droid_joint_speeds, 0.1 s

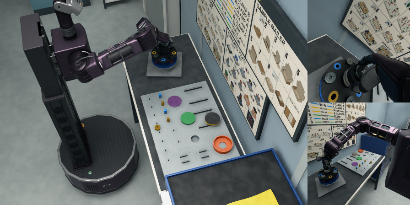R joints 107 3 -117 96 -114 71 -70, 515 80 153, 0 1 -100, 99 -15 0, 45, tips 12 10 105, 20 68 105, 5 68 105, -8 34 49, -18 34 44. Torso joints 591. Base. Camera 129 -1400 1577, 12 61 -78, 96 -28 -7

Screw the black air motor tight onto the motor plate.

[-0.12, -0.35, 0.06, -0.53, 0.43, 0.68, 0.80, 0.62, 0.000, 0.000, 0.000, 0.000, 0.000, 0.000, 0.000, 0.000, 0.000, 0.000, 0.000, 0.000, 0.000, 0.000, 0.000, 0.005, 0.000, 0.000, 0.00]
